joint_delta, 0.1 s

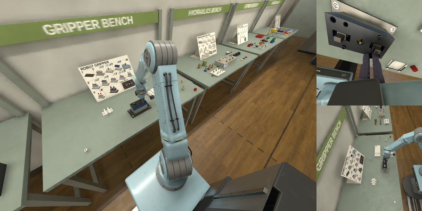R joints 26 32 14 108 -24 48 -50, 525 -128 101, -1 1 -100, 53 -85 -1, 7. Torso joints 458. Base. Camera 3 135 666, 54 -42 -73, -62 -78 0

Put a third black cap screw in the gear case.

R499502499501500497502493
